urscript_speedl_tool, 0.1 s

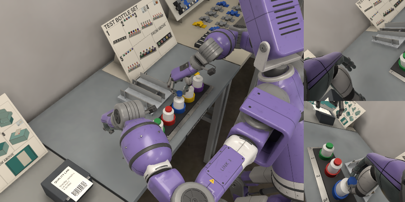R 106 811 890, 1 100 1, -100 0 2, 19, tips 15 29 124, 24 63 125, 6 63 125, -10 43 56. L -119 771 635, 0 100 0, 63 0 -78, 80, tips 15 1 124, 24 -94 126, 6 -94 125, -10 -40 66. Base. Camera 922, -1 70 72, 100 1 0

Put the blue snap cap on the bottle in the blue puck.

speedl(in_tool([0.000, 0.000, 0.000, 0.00, 0.00, 0.00]), a=5) # right
rq_move(243) # right
set_thumb([0.000, 0.000, 0.000]) # right
set_index([0.000, 0.000, 0.000]) # right
set_middle([0.000, 0.000, 0.000]) # right
set_ring([0.000, 0.000, 0.000]) # right
speedl(in_tool([0.000, 0.000, 0.000, 0.00, 0.00, 0.00]), a=5) # left
rq_move(45) # left
set_thumb([0.000, 0.000, 0.000]) # left
set_index([0.000, 0.000, 0.000]) # left
set_middle([0.000, 0.000, 0.000]) # left
set_ring([0.000, 0.000, 0.000]) # left
set_base([0.000, 0.000, 0.00])
